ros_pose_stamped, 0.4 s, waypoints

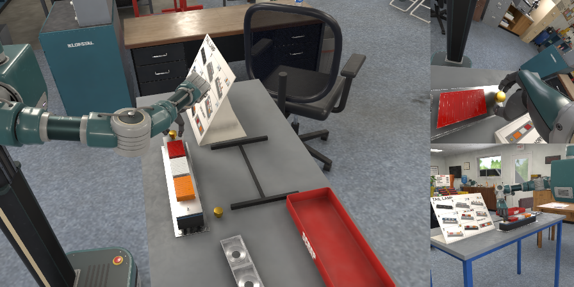R 471 137 90, 1 -1 -100, -87 50 -1, 39, tips 15 20 124, 24 74 125, 6 74 125, -10 41 61, -22 40 56. Base. Camera 569 -887 828, 4 78 -62, 99 -9 -5
pose: {position: {x: 0.4713, y: 0.1368, z: 0.0904}, orientation: {x: 0.499, y: -0.866, z: 0.007, w: 0.000}}
gripper: {position: 0.0388}
thumb: {thumb_x: 0.0152, thumb_y: 0.0202, thumb_z: 0.1239}
index: {index_x: 0.0241, index_y: 0.0735, index_z: 0.1252}
middle: {middle_x: 0.0065, middle_y: 0.0745, middle_z: 0.1249}
ring: {ring_x: -0.0103, ring_y: 0.0411, ring_z: 0.0606}
little: {little_x: -0.0217, little_y: 0.0397, little_z: 0.0558}
base: {forward: 0.0000, left: 0.0000, turn_left: 0.000}

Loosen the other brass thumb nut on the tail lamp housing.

pose: {position: {x: 0.4699, y: 0.1352, z: 0.0911}, orientation: {x: 0.093, y: -0.996, z: 0.004, w: -0.002}}
gripper: {position: 0.0389}
thumb: {thumb_x: 0.0153, thumb_y: 0.0193, thumb_z: 0.1239}
index: {index_x: 0.0245, index_y: 0.0737, index_z: 0.1247}
middle: {middle_x: 0.0065, middle_y: 0.0734, middle_z: 0.1247}
ring: {ring_x: -0.0098, ring_y: 0.0398, ring_z: 0.0654}
little: {little_x: -0.0215, little_y: 0.0395, little_z: 0.0586}
base: {forward: -0.0002, left: 0.0000, turn_left: 0.000}
